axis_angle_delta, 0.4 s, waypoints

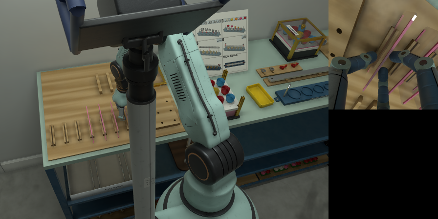R 410 141 59, 1 0 -100, 3 100 0, 24, tips 0 -20 147, 18 10 146, -17 10 146. Base. Camera -389 317 1030, 60 -26 -75, -32 -94 7

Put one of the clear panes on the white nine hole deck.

position: -0.1 0.0 0.0; gripper: 0.7; thumb: 0.0 1.1 0.0; index: -0.7 -0.4 0.0; middle: 0.7 -0.4 0.0
base: 0.0 0.0 0.0
